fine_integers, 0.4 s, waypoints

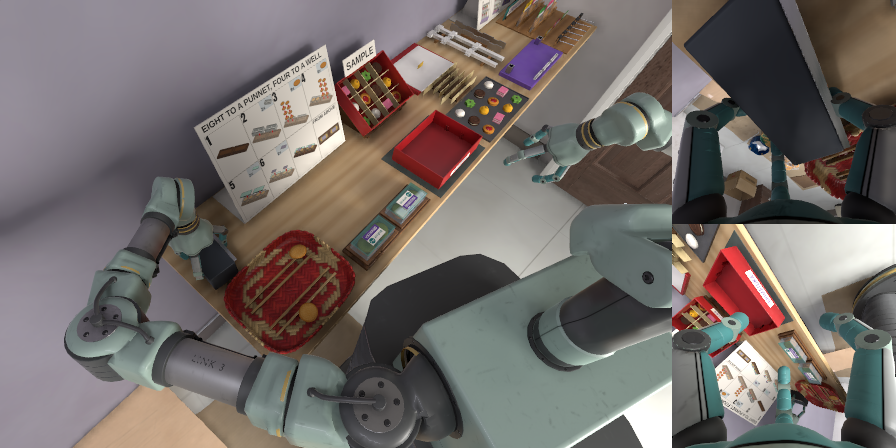R 389 -400 204, 45 15 -88, -72 65 -25, 89, tips 0 -53 147, 45 26 147, -46 26 146. L 521 388 46, -1 1 -100, 33 -94 -1, 77, tips 0 56 146, 33 -28 146, -30 -28 145. Base. Camera 31 299 873, 47 -25 -85, -41 -91 5
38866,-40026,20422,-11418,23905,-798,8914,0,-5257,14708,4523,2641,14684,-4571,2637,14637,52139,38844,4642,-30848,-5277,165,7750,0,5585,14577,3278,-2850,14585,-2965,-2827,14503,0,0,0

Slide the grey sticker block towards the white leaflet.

38928,-40008,20391,-11417,23910,-778,8965,0,-5281,14708,4549,2667,14685,-4638,2671,14704,55502,37749,5008,-30794,-6419,-1,6271,0,2191,14002,1857,-116,13832,-825,404,13256,7,14,-3
